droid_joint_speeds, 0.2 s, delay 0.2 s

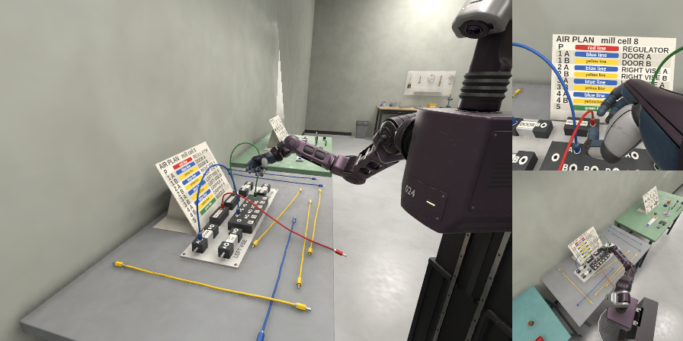R joints -12 51 40 89 78 -60 17, 430 -509 201, 43 49 -76, 82 -56 9, 10, tips 14 24 90, 14 56 92, 5 37 62, -8 33 55, -18 33 50. Torso joints 773. Base. Camera 499 452 541, -8 -95 -31, -100 8 2

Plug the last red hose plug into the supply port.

[-0.88, -0.18, -0.19, 0.65, 0.14, -0.04, -1.53, 0.88, 0.000, 0.000, 0.000, 0.000, 0.000, 0.000, 0.000, 0.000, 0.000, 0.000, 0.000, 0.000, 0.000, 0.000, 0.000, 0.001, 0.000, 0.000, 0.00]
